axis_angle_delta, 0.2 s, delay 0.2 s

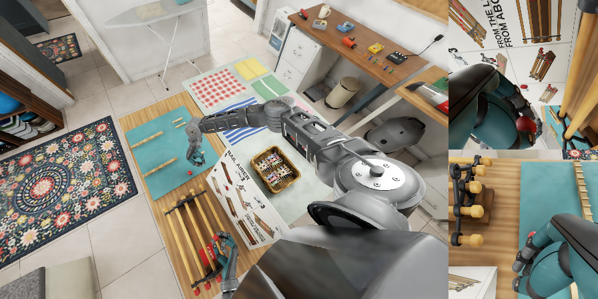R 469 -166 978, -57 -12 -81, 48 75 -45, 5, tips 15 37 124, 23 56 125, 6 57 125, -10 40 66. L 174 30 1023, 95 -3 -31, 7 99 14, 13, tips 14 -32 124, 24 -60 126, 5 -61 125, -10 -42 56. Base. Camera 201 -45 1733, 28 -31 -91, -74 -67 0

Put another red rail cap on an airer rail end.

right position: -0.2 9.8 -2.0; rotation: -0.32 -0.93 0.17 0.2; gripper: 0.5; thumb: 0.0 0.0 0.0; middle: 0.0 0.0 -0.1; ring: 0.0 0.0 0.0
left position: -10.9 3.8 -0.4; rotation: 0.44 -0.66 -0.61 22.6; gripper: 0.0; thumb: 0.3 -2.7 -1.1; index: -0.3 1.5 -0.6; middle: 0.0 1.3 -0.6; ring: 0.0 0.1 0.0
base: 0.0 0.0 0.0
